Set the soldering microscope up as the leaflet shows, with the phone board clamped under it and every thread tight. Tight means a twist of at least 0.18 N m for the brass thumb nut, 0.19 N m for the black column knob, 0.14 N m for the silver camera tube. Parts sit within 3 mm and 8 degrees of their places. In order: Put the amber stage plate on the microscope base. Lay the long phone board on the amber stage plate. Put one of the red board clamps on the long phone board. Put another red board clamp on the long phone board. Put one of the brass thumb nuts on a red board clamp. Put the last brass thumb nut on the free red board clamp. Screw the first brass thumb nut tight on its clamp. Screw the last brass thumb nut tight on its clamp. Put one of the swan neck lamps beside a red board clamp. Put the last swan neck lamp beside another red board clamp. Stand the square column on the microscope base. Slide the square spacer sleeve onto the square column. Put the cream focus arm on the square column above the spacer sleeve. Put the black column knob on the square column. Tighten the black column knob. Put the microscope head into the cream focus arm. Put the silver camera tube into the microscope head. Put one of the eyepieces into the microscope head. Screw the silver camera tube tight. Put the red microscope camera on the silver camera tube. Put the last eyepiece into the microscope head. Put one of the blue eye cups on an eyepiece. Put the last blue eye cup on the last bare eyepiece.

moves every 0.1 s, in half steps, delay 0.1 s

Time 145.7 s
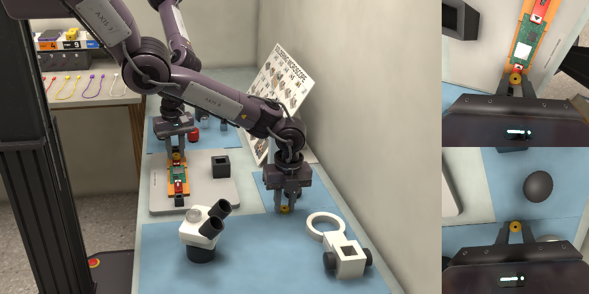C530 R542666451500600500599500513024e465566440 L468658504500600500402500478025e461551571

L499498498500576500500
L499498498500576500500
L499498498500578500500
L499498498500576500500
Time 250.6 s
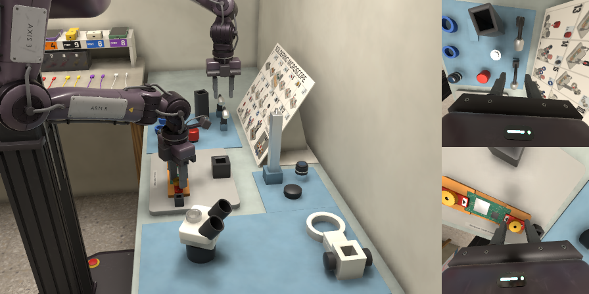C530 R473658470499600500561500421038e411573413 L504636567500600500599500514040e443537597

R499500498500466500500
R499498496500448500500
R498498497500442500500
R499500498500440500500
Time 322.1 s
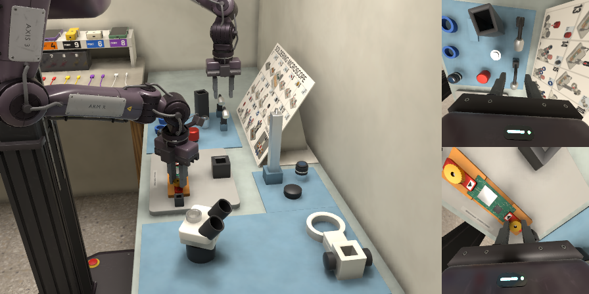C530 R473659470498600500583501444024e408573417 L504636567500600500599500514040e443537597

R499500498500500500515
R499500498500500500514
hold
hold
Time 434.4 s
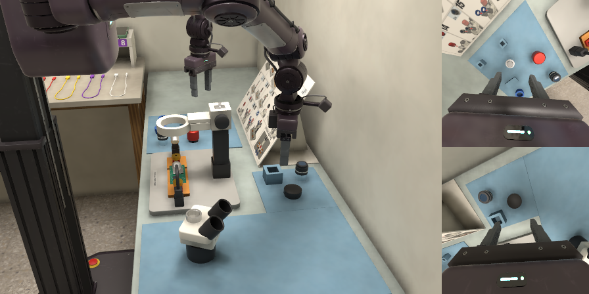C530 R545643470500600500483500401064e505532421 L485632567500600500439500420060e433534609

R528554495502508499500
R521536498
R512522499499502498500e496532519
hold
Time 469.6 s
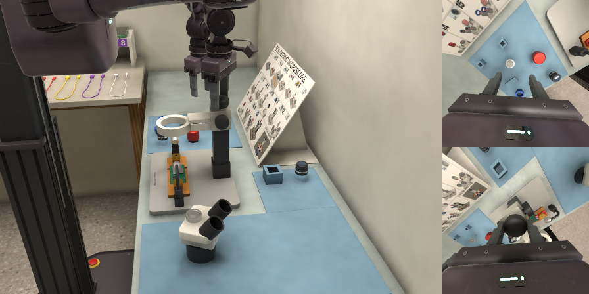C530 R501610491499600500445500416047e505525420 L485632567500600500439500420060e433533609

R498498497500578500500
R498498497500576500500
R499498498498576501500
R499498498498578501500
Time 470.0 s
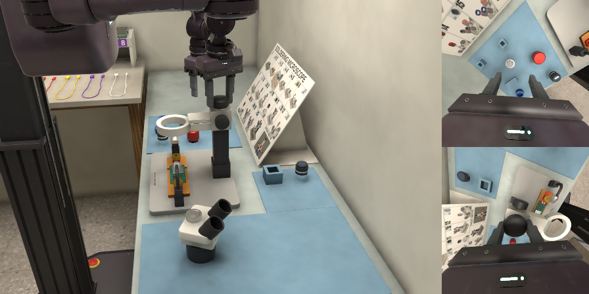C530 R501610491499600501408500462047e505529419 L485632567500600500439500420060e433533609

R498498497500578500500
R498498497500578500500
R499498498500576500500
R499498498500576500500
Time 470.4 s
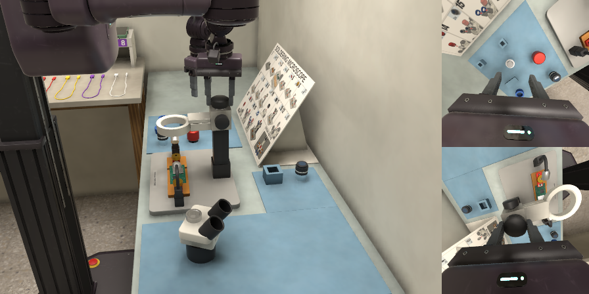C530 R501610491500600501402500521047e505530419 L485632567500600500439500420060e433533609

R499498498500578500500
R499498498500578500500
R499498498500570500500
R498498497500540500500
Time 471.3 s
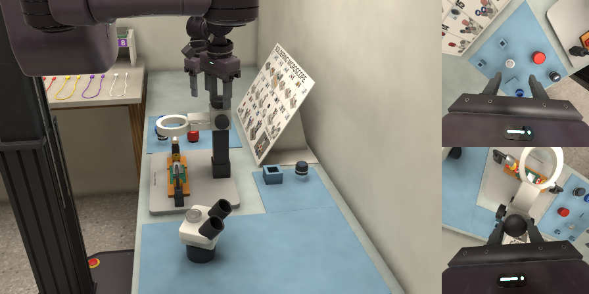C530 R502610491500600501439499579047e505530419 L485632567500600500439500420060e433533609

hold
hold
hold
hold
hold
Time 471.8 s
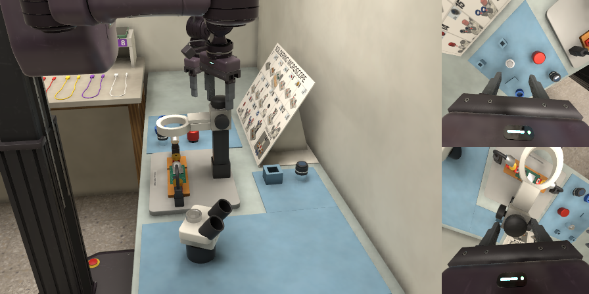C530 R502610491500600501439499579071e505530419 L485632567500600500439500420060e433533609

hold
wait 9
R499500498500494500500
R499500498500472500500
R497498499500450500500
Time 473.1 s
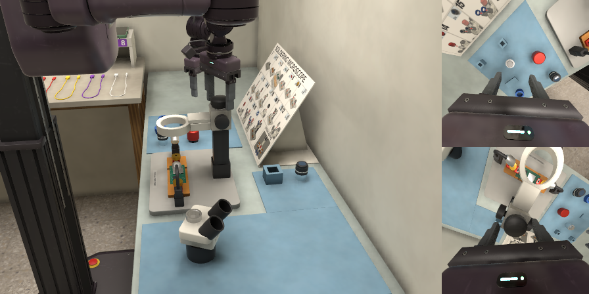C530 R502610491500600501435499576071e505530419 L485632567500600500439500420060e433533609

R496498498500442500500
R498500497500440500500
R499500496500440500500
R498498497500440500500
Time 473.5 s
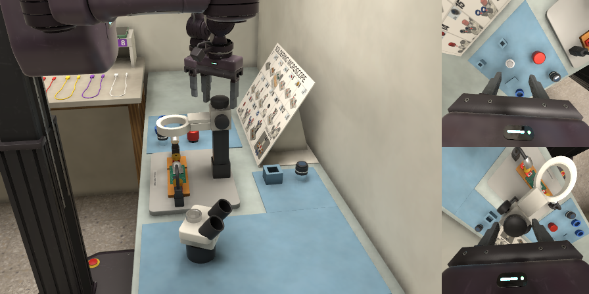C530 R502610491499600501406499535071e505528419 L485632567500600500439500420060e433533609

R498498497502440499500
R498498497502440499500
R498498497500440500500
R496500498500440500500
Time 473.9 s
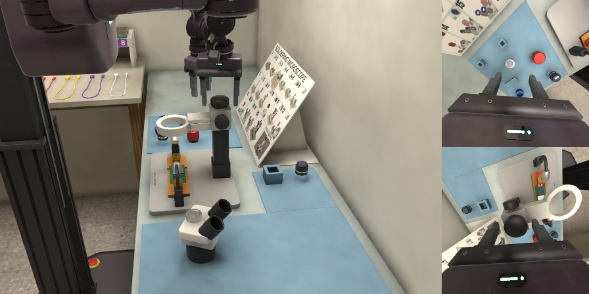C530 R501610491499600501400500495071e505526419 L485632567500600500439500420060e433533609

R497500499500442500500
R499498498500442500500
R499498498500440500500
R498498497500440500500
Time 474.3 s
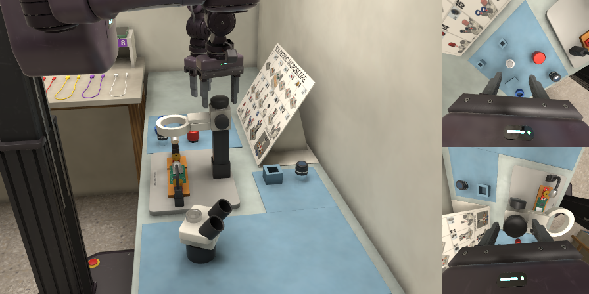C530 R502610491499600500413499451071e505524420 L485632567500600500439500420060e433533609

R498498497500440500500
R499498498500440500500
R499500498500440500500
R498500497502440499500
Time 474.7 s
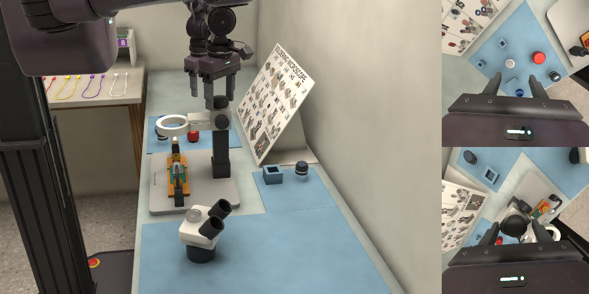C530 R502610491499600499445499417071e505522421 L485632567500600500439500420060e433533609

R498498497502442499500
R498498497500442500500
R497498499500440500500
R497500499500440500500
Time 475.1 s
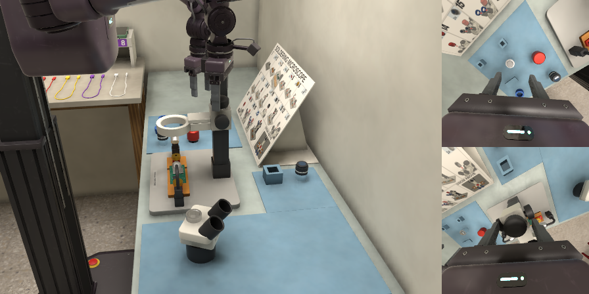C530 R501610491499600499493499400071e505520421 L485632567500600500439500420060e433533609

R498500497500440500500
R498498497500440500500
R498498497500440500500
R499498498500440500500
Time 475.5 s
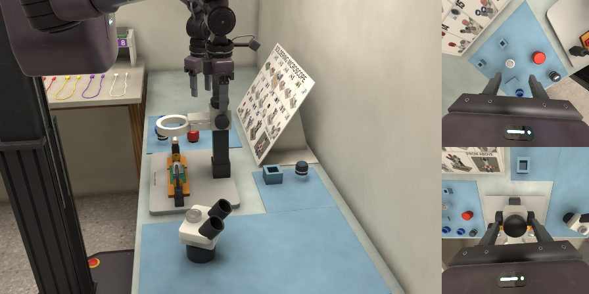C530 R501610491499600499539499408071e504517422 L485632567500600500439500420060e433533609

R499498498502446499500
R499498498502470499500
R498500497500492500500
hold
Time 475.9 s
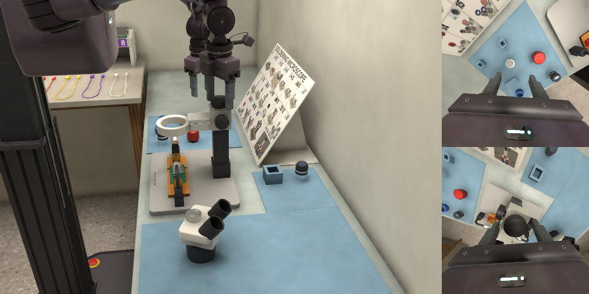C530 R501610491500600499561499421071e504516422 L485632567500600500439500420060e433533609

hold
R499498498
hold
hold
R499500498500500500493
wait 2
R498498497502500499504
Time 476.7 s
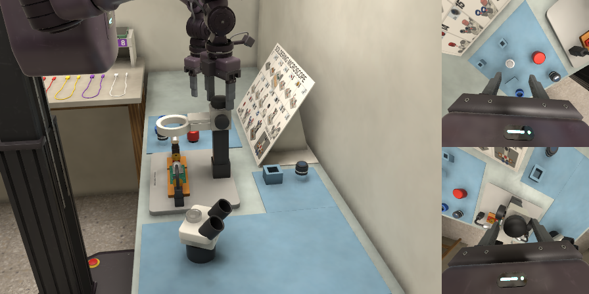C530 R502610491500600499561499421063e504516423 L485632567500600500439500420060e433533609

R498498497502500499493
R499498498500500500500
hold
R499498498500500500504
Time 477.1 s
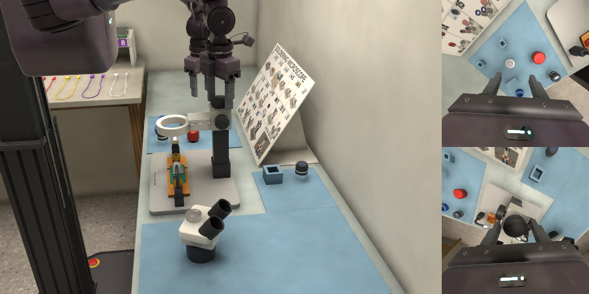C530 R502610491500600499561499421065e504516422 L485632567500600500439500420060e433533609

hold
R498500497500500500493
hold
hold
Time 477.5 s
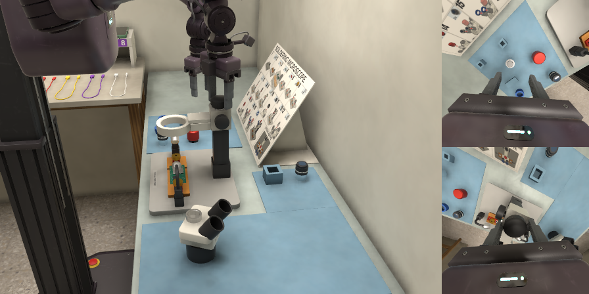C530 R502610491500600499561499421058e504516422 L485632567500600500439500420060e433533609

R496498498500500500493
R496498498500500500493
R499498498500500500493
hold
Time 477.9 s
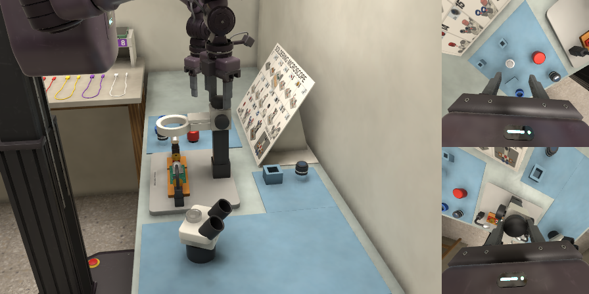C530 R501610491500600499561499421052e504516422 L485632567500600500439500420060e433533609

R498500497502500499493
hold
R498500497500500500493
hold
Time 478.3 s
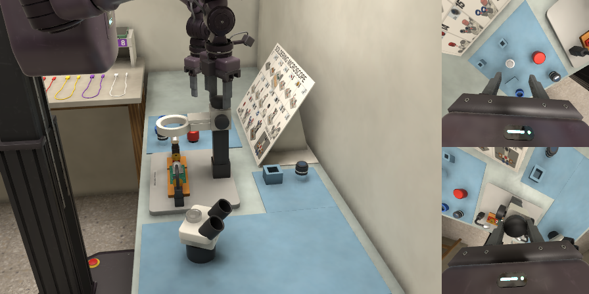C530 R501610491500600499561499421047e504516422 L485632567500600500439500420060e433533609

hold
R498500497500500500504
hold
hold
R499498498
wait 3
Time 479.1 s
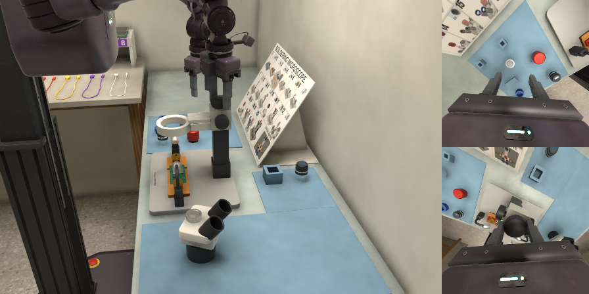C530 R502610491500600499561499421047e504516422 L485632567500600500439500420060e433533609

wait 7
R498498497500508500500
R498498497500536500500
R498498497500564500500
R498498497500576500500
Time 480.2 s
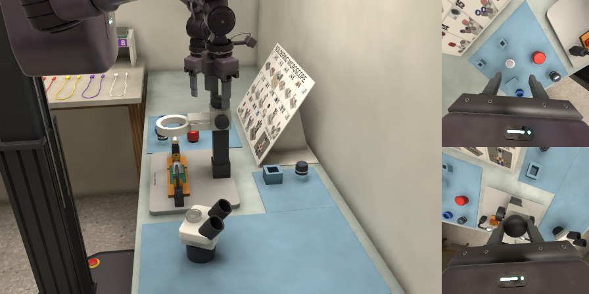C530 R501610491500600499538499407047e504518422 L485632567500600500439500420060e433533609

R498498497500578500500
R498498497500576500500
R499498498500576500500
R499498498500578500500
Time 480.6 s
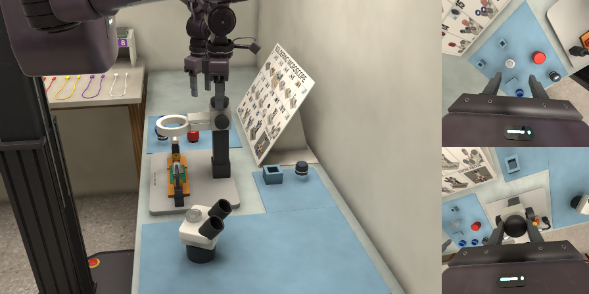C530 R502610491499600500480499402047e505522420 L485632567500600500439500420060e433533609

R498498497500578500500
R498498497499578498500
R498498497499576498500
R498498497500576500500
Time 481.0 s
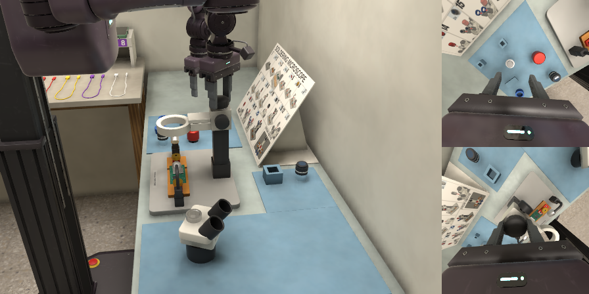C530 R502610491499600500423500436047e505526419 L485632567500600500439500420060e433533609

R498498497500578500500
R499498498500578500500
R499498498500578500500
R498498497500578500500
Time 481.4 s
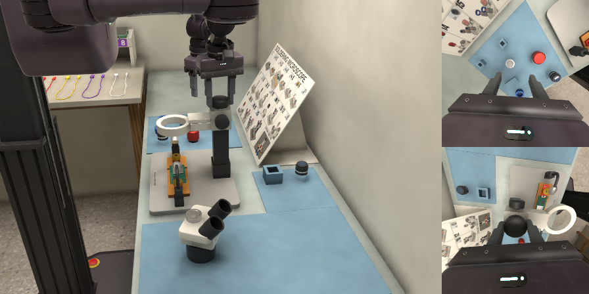C530 R502610491499600501401499484047e505530419 L485632567500600500439500420060e433533609

R496498498500576500500
R496498498500576500500
R499498498500578500500
R499498498500578500500
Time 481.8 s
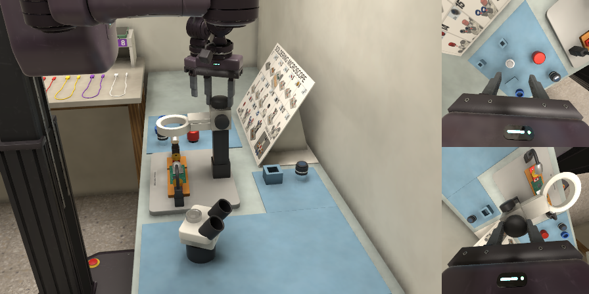C530 R501610491500600501409499542047e505530418 L485632567500600500439500420060e433533609

R498498497500576500500
R496498498500570500500
R498498497500542500500
hold
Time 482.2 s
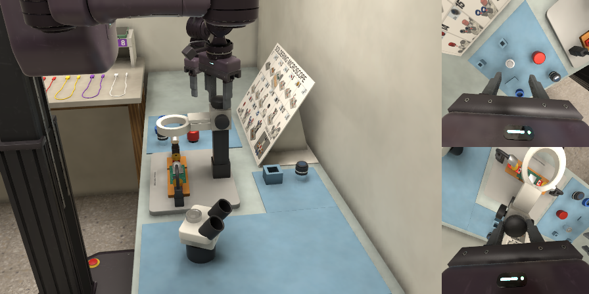C530 R501610491500600502439499579047e505530418 L485632567500600500439500420060e433533609

hold
R498498497500500500524
hold
hold
hold
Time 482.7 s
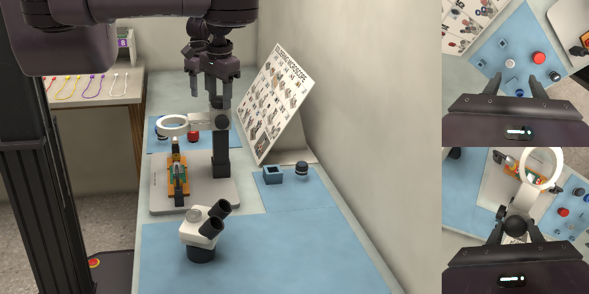C530 R501610491500600501439499579070e505530418 L485632567500600500439500420060e433533609

hold
hold
hold
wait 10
R499500498500494500500
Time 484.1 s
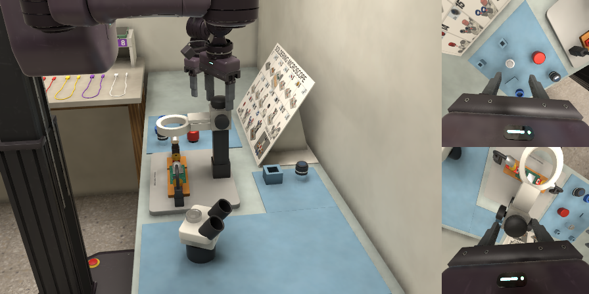C530 R501610491500600501439499579071e505530418 L485632567500600500439500420060e433533609

R499500498500472500500
R497498499500450500500
R497498499500442500500
R499498498500440500500
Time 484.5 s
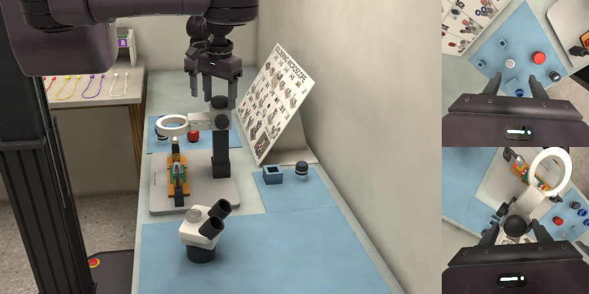C530 R501610491500600501417499556071e505529419 L485632567500600500439500420060e433533609

R499500498500440500500
R498500497500440500500
R498498497502440499500
R499498498502440499500
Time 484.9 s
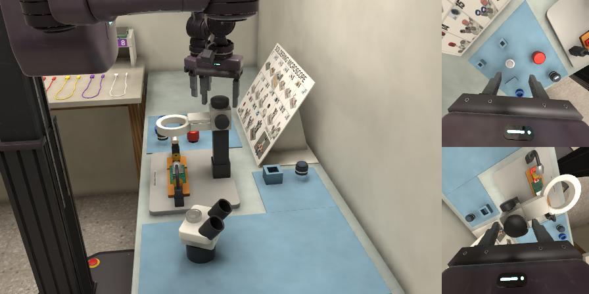C530 R501610491499600501401499512071e505528419 L485632567500600500439500420060e433533609

R498498497500440500500
R498498497500440500500
R498500497500440500500
R498500497500440500500
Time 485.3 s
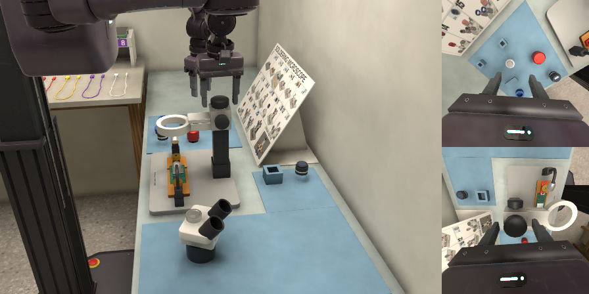C530 R501610491498600500408499461071e505526419 L485632567500600500439500420060e433533609

R499498498500442500500
R497498499500442500500
R497500499500440500500
R499498498500440500500
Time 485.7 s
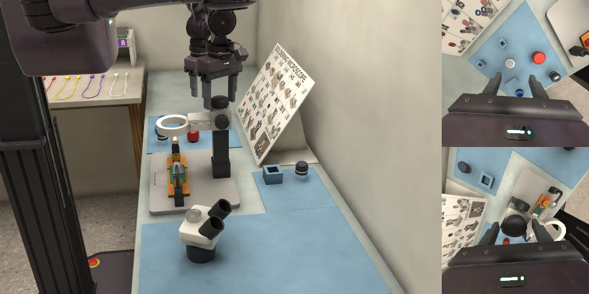C530 R501610491498600500431498428071e505524420 L485632567500600500439500420060e433533609

R498498497500440500500
R498498497502440499500
R498500497502440499500
R499498496500442500500
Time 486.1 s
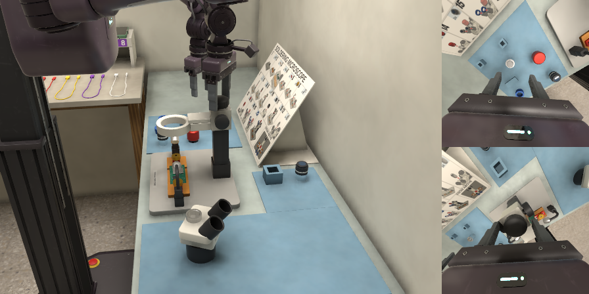C530 R501610491499600499471499404071e505521421 L485632567500600500439500420060e433533609

R499498498500440500500
R499500498500440500500
R499500498500440500500
R499498498500440500500
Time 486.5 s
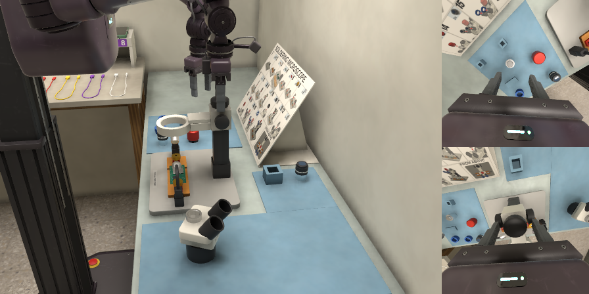C530 R502610491499600498517499401071e504519422 L485632567500600500439500420060e433533609

R498498497500442500500
R496498498502442499500
R496498498502446499500
R498498497500468500500
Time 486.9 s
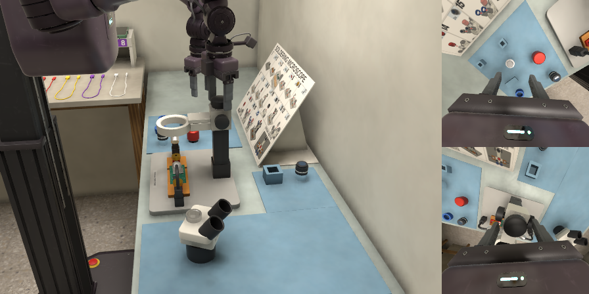C530 R501610491500600498558499418071e504516422 L485632567500600500439500420060e433533609

hold
hold
R501500497
hold
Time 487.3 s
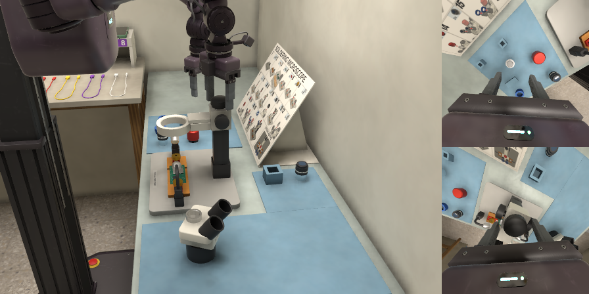C530 R502610491500600498561499421071e504516422 L485632567500600500439500420060e433533609

hold
hold
R497498499500500500493
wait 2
R498500497500500500504
